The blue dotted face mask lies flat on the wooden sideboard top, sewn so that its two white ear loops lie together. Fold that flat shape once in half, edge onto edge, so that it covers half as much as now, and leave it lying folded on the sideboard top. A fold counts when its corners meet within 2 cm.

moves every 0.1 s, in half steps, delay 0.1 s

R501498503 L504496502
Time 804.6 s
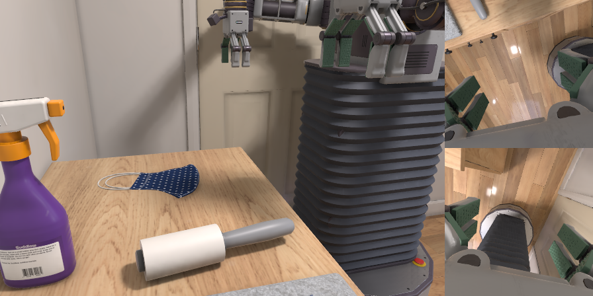C521 R509531501500600501478499597112e521484601 L551520378500600500477500597112e649484381

hold
Le494500499
L505498504
hold
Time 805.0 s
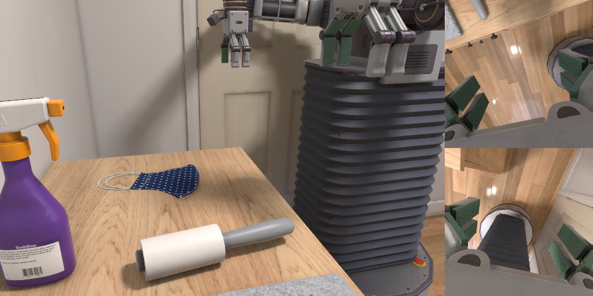C521 R509531501500600501478499597112e521484601 L551520378500600500477500597112e649485381

hold
Le494496499
hold
hold
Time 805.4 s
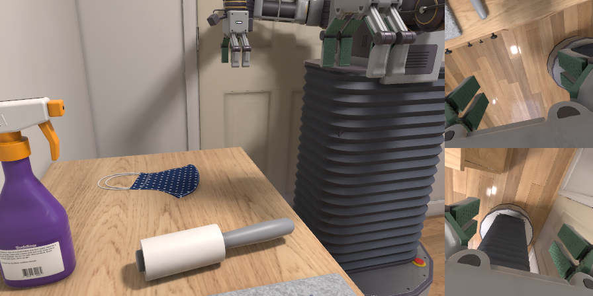C521 R509531501500600501478499597112e521484601 L551520378500600500477500597112e649486381

hold
Le496498498
hold
hold
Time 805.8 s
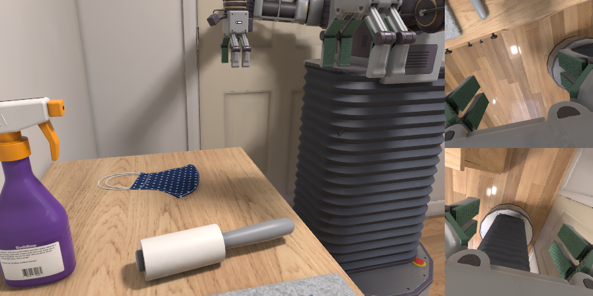C521 R509531501500600501478499597112e521484601 L551520378500600500477500597112e649487381

hold
hold
L501496503e495496498
Le495498498
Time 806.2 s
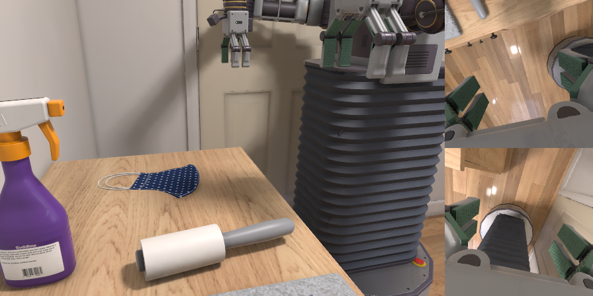C521 R509531501500600501478499597112e521484601 L551520378500600500477500597112e649487381

hold
hold
hold
hold
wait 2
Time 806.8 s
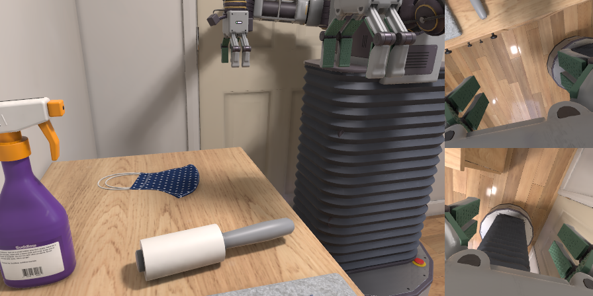C521 R509531501500600501478499597112e521484601 L551520378500600500477500597112e649487381

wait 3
L504498502
L504498500
L505498498500498500500
L503498497
L503500497502498501500
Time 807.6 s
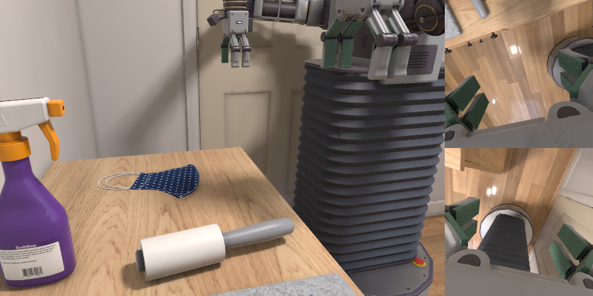C521 R509531501500600501478499597112e521484601 L551520377500600500476500597112e649488381

L503500497
L506500496502498501500
L507500494
L507502494500496500500
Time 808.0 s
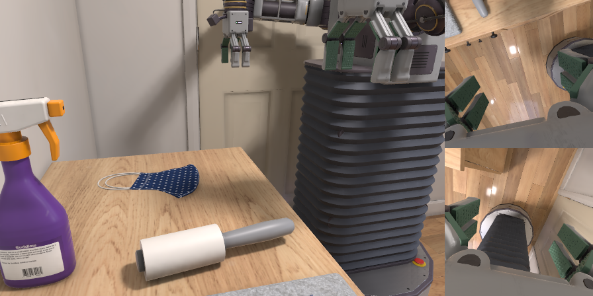C521 R509531501500600501478499597112e521484601 L552521376500600501475498597112e650489381

L504504495500496500500
L504504495502496501500
L504504495
L504504495502498501500
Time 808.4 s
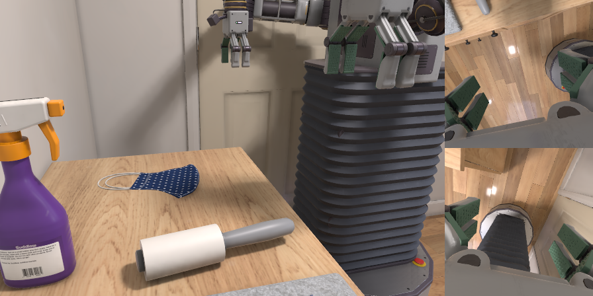C521 R509531501500600501478499597112e521484601 L553523374499600502472497596112e650491381

L504506495502498501500
L504506495504498502500
L504506495504498502500
L502508496502498501500
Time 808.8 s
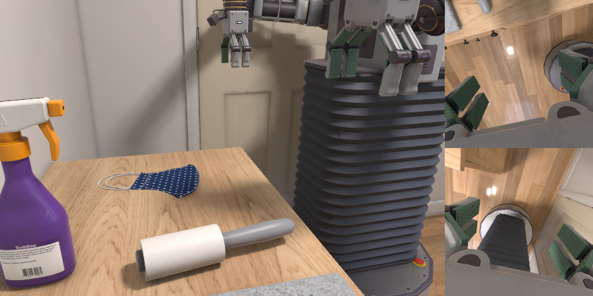C521 R509531501500600501478499597112e521484601 L553525373498600505471495595112e651492381

L501508498502496501500
L499508497
L498510499504498502500
L498510499
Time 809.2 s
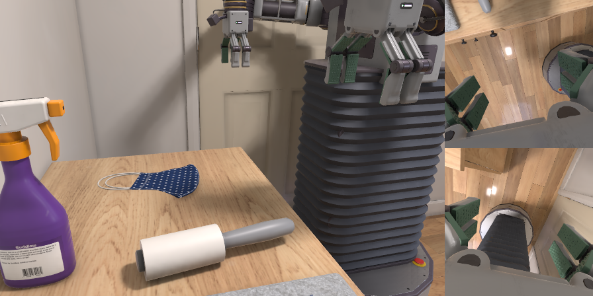C521 R509531501500600501478499597112e521484601 L552527372498600506469493595112e651493381

L497510501504500500500
L495510502
L494510504502500501500e492492499
L493510506504500502500e492490499
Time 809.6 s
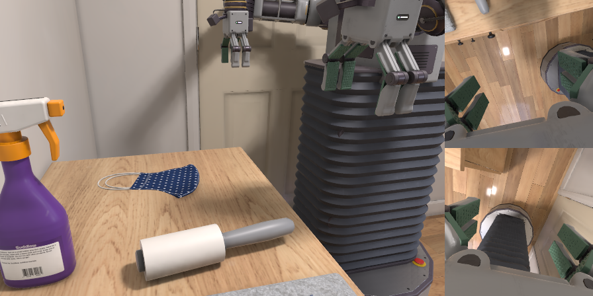C521 R509531501500600501478499597112e521484601 L551530372498600509469491595112e650492381

L490508507e490482498
L488506508502500501500e487472499
L487508510502502501500
L487508510e457608503
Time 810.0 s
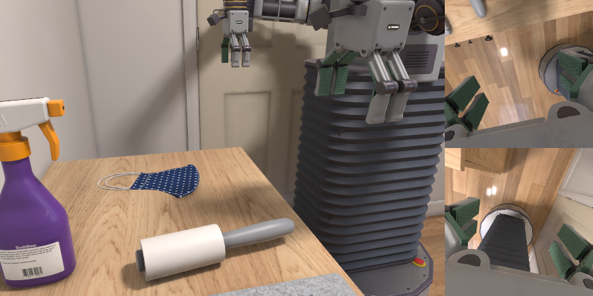C521 R509531501500600501478499597112e521484601 L548532373498599511469489595112e649489381

L485508509502502501500e481498498
L482508512502502501500
L473510516
L467512520504504502500
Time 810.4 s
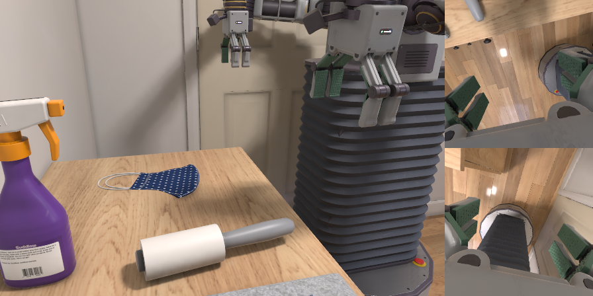C521 R509531501500600501478499597112e521484601 L547533373498599511470488595112e648488381

L463514525504506500500
L462512527
L462508527502506501500
L472502518499506502500
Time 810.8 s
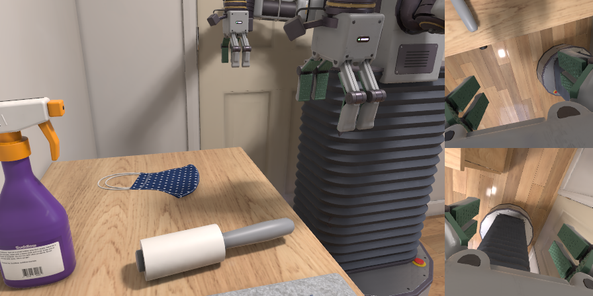C521 R509531501500600501478499597112e521484601 L539536377498599513474487596112e641487380

L480496515497506501500
L480496515
L477494516497504501500
L478494514497504501500
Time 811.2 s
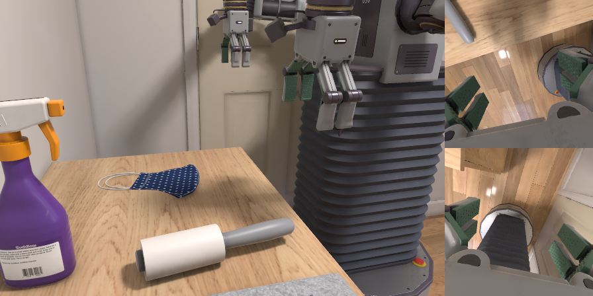C521 R509531501500600501478499597112e521484601 L535536380499599512476488596112e637485380

L480492515497506501500
L481490513498504499500
L480490515496504498500
L483490514496504500500
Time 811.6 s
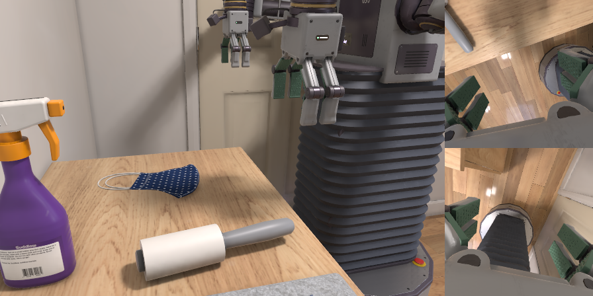C521 R509531501500600501478499597112e521484601 L531535382500599510480490597112e632483381

L483490514496504500500
L484488512496504500500
L484488511496504500500
L486488511496504500500
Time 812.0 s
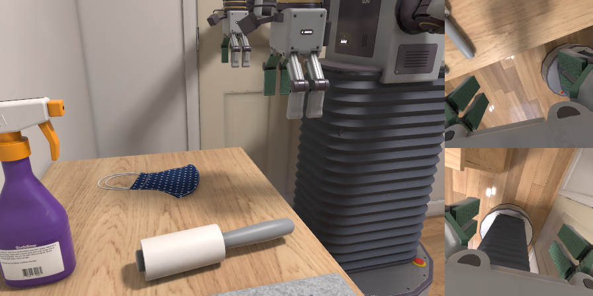C521 R509531501500600501478499597112e521484601 L527533384500600507483493598112e628481381

L487488510496504500500
L487488510
L487488510497502501500
L490488509496502500500
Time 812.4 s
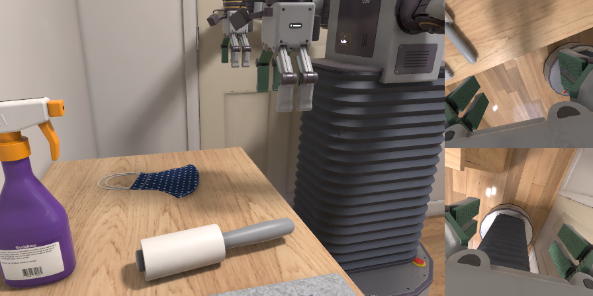C521 R509531501500600501478499597112e521484601 L524532386500600505485495599112e625480382

L490488509496504500500
L492490508496502500500
L493490506497502501500
L495490507497502501500
